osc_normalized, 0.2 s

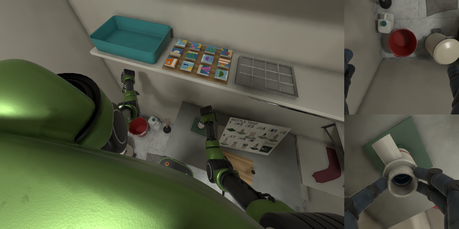R 560 -33 158, -4 1 -100, -94 35 4, 33, tips 0 -26 145, 12 24 146, -12 25 146. L 442 593 199, 0 0 -100, -100 0 0, 126, tips 0 75 145, 12 -74 147, -12 -74 147. Base. Camera 91 31 1029, 41 20 -89, 45 -89 0

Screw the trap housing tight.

[0.000, 0.000, 0.000, 0.001, 0.000, -0.665, 0.73, 0.000, 0.055, -0.022, 0.000, -0.039, -0.011, 0.000, -0.045, -0.011, 0.000, 0.000, 0.000, 0.000, 0.000, 0.000, -1.00, 0.000, 0.000, 0.000, 0.000, 0.000, 0.000, 0.000, 0.000, 0.000, 0.000, 0.000, 0.000]
